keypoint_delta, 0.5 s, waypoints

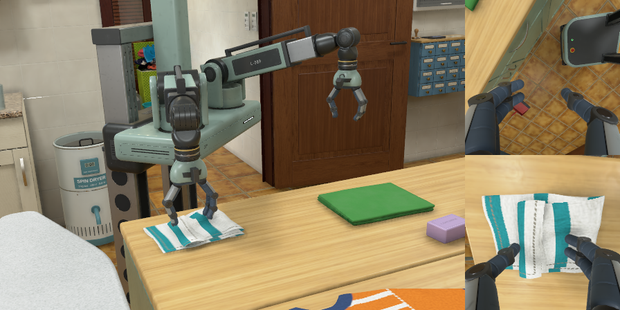R -122 510 1150, 0 100 0, 88 0 47, 70, tips 0 -44 146, 12 43 147, -12 43 147. L 355 390 1638, 0 100 0, -83 0 56, 58, tips 0 38 146, 12 -37 147, -12 -37 147. Camera 1404, -1 30 95, 100 4 0

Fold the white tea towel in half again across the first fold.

R508499504496501498504501503t500499500i500500500m500500500 L500500500496500503504500498t500500500i500500500m500499500
